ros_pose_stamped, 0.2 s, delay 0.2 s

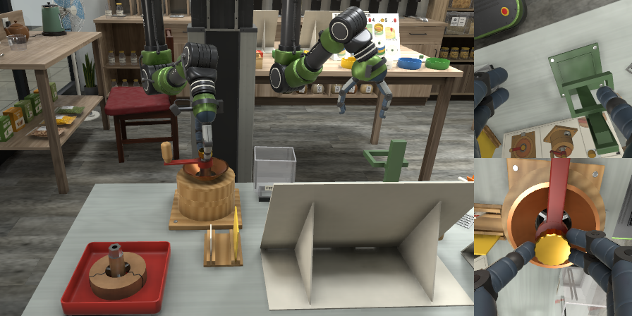R 458 -56 923, 0 1 -100, -99 -15 0, 30, tips 0 -26 146, 12 22 147, -12 21 147. L 364 381 999, 0 -1 -100, 40 92 -1, 92, tips 0 55 146, 12 -54 147, -12 -54 147. Base. Camera 1419 -36 1356, -90 6 -43, 6 100 1
right_pose: {position: {x: 0.4583, y: -0.0560, z: 0.9233}, orientation: {x: -0.757, y: 0.653, z: 0.001, w: 0.003}}
right_gripper: {position: 0.0300}
right_thumb: {thumb_x: 0.0000, thumb_y: -0.0256, thumb_z: 0.1462}
right_index: {index_x: 0.0115, index_y: 0.0220, index_z: 0.1467}
right_middle: {middle_x: -0.0115, middle_y: 0.0209, middle_z: 0.1471}
left_pose: {position: {x: 0.3641, y: 0.3813, z: 0.9994}, orientation: {x: -0.204, y: -0.979, z: 0.004, w: 0.000}}
left_gripper: {position: 0.0916}
left_thumb: {thumb_x: 0.0000, thumb_y: 0.0550, thumb_z: 0.1457}
left_index: {index_x: 0.0115, index_y: -0.0537, index_z: 0.1466}
left_middle: {middle_x: -0.0115, middle_y: -0.0538, middle_z: 0.1467}
base: {forward: 0.0000, left: 0.0000, turn_left: 0.000}

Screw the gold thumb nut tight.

right_pose: {position: {x: 0.4578, y: -0.0561, z: 0.9233}, orientation: {x: -0.757, y: 0.653, z: 0.001, w: 0.003}}
right_gripper: {position: 0.0125}
right_thumb: {thumb_x: 0.0000, thumb_y: -0.0109, thumb_z: 0.1411}
right_index: {index_x: 0.0115, index_y: 0.0136, index_z: 0.1444}
right_middle: {middle_x: -0.0115, middle_y: 0.0114, middle_z: 0.1437}
left_pose: {position: {x: 0.3637, y: 0.3811, z: 0.9995}, orientation: {x: -0.204, y: -0.979, z: 0.004, w: 0.000}}
left_gripper: {position: 0.0919}
left_thumb: {thumb_x: 0.0000, thumb_y: 0.0545, thumb_z: 0.1457}
left_index: {index_x: 0.0115, index_y: -0.0536, index_z: 0.1466}
left_middle: {middle_x: -0.0115, middle_y: -0.0541, middle_z: 0.1467}
